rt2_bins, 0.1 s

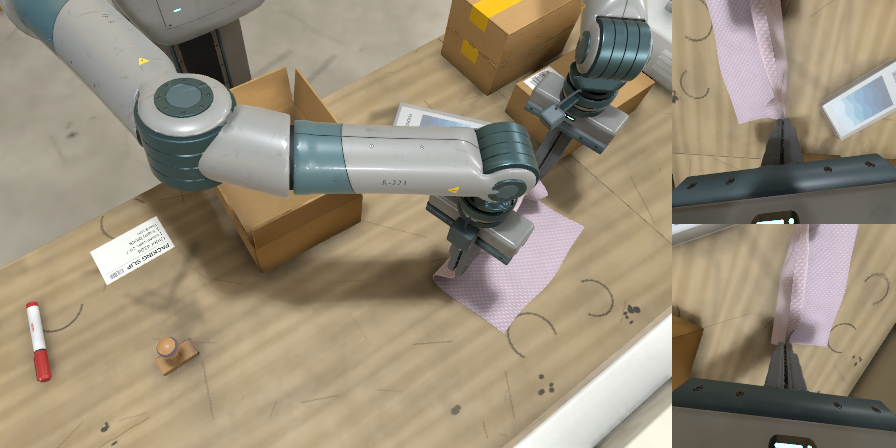R 719 80 87, 3 1 -100, 97 23 3, 2. L 663 313 86, -1 0 -100, -97 -23 1, 2. Camera 885 -258 809, -40 27 -88, 57 82 -1

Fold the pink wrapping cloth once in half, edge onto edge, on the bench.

0 135 129 123 129 126 128 254 135 130 123 128 128 128 255
